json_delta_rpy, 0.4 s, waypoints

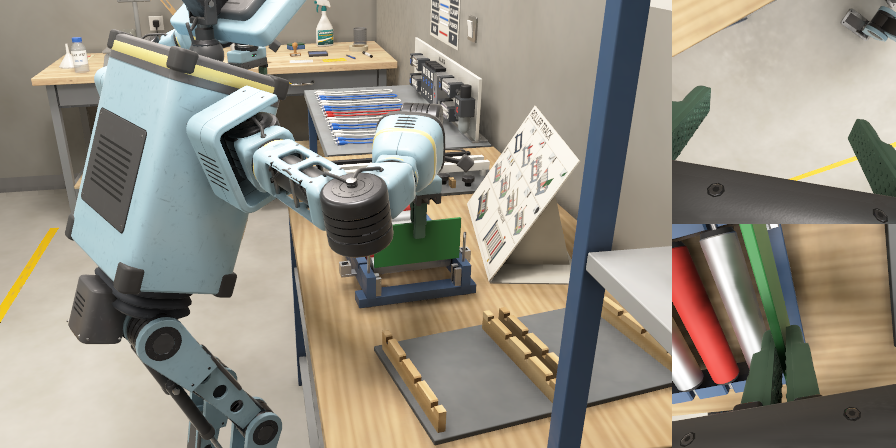R 280 -434 150, 0 0 -100, -42 -91 0, 6. L 370 328 264, 0 0 -100, -93 -36 0, 110. Base. Camera -532 -1278 682, 54 74 -41, 80 -60 -2

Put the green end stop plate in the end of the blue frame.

{"right": {"position": {"x": 1.0, "y": 0.0, "z": -12.4}, "grip": 0.00}, "left": {"position": {"x": 0.0, "y": 0.1, "z": 0.0}}, "base": {"forward": 0.0, "left": -0.1, "turn_left": 0.0}}
